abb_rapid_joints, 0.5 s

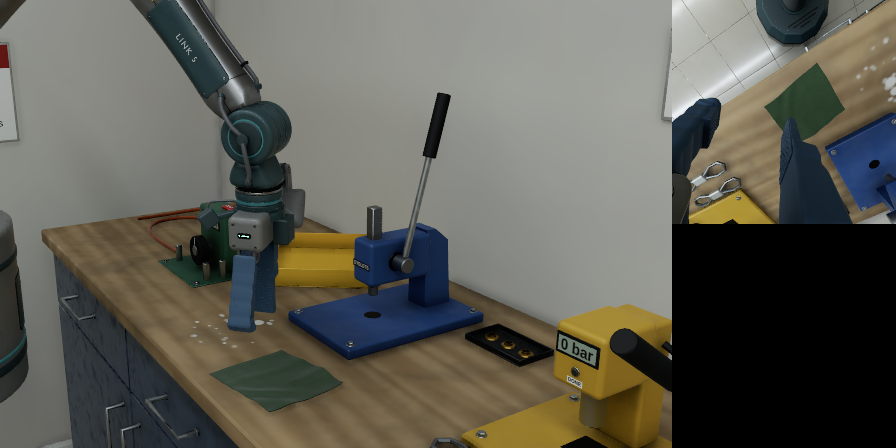R joints 46 42 102 5 36 -2, 427 -388 1029, 3 4 -100, 74 67 6, 73. Torso joints 358. Camera -44 -1303 1439, 52 81 -27, 84 -54 0
MoveAbsJ [45.8,42.1,101.9,5.4,36.4,-2.5], vmax, fine, tool0;
g_MoveTo 73.0;
Set_torso [358.0];

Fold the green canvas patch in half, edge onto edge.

MoveAbsJ [39.5,48.9,100.0,10.1,28.6,23.2], vmax, fine, tool0;
g_MoveTo 70.0;
